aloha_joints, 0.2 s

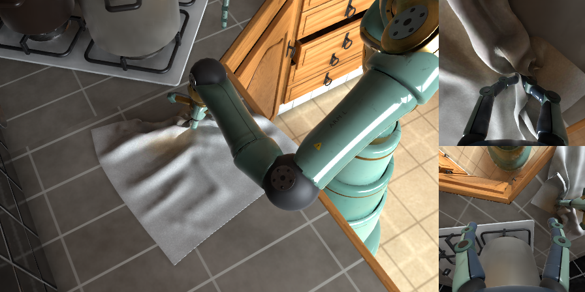R joints 75 15 -63 102 77 -114 -10, 358 8 185, 0 0 -100, 0 100 0, 83, tips 0 -50 96, 0 49 97. L joints 42 49 -57 108 -130 84 -39, 388 186 10, 21 1 -98, 4 -100 0, 0, tips 0 14 96, 0 3 93. Torso joints 480. Camera 194 649 757, 15 -49 -86, -96 -27 -2
[0.738, 0.857, -0.991, 1.877, -2.277, 1.463, -0.677, 0.00, 0.000, 0.014, 0.096, 0.000, 0.003, 0.093, 1.315, 0.263, -1.105, 1.779, 1.351, -1.998, -0.171, 1.00, 0.000, -0.050, 0.096, 0.000, 0.049, 0.097, 0.480]

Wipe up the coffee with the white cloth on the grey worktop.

[0.715, 0.953, -0.963, 1.822, -2.218, 1.377, -0.785, 0.00, 0.000, 0.004, 0.093, 0.000, 0.012, 0.089, 1.316, 0.262, -1.105, 1.778, 1.351, -1.998, -0.170, 1.00, 0.000, -0.049, 0.096, 0.000, 0.049, 0.097, 0.480]
